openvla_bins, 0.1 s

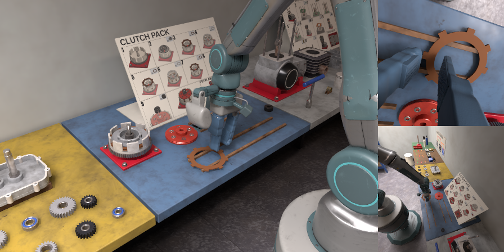R 75 53 956, -9 89 45, -75 23 -61, 28. Base. Camera 584, 1 -85 -52

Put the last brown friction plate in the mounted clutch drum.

129 132 131 129 128 129 79 128 128 128
